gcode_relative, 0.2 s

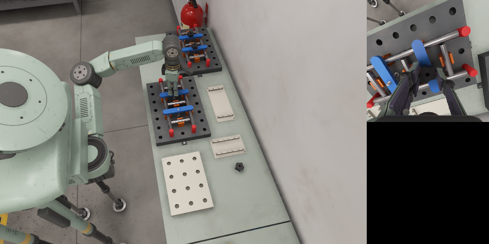R 576 336 103, 0 0 -100, 36 93 0, 33. Base. Camera 462 -431 1006, 11 54 -84, 98 -20 0

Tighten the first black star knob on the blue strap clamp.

G91 G1 X-0.7 Y-0.3 Z-0.2 A0.1 B0.1 C-23.8 S0.0
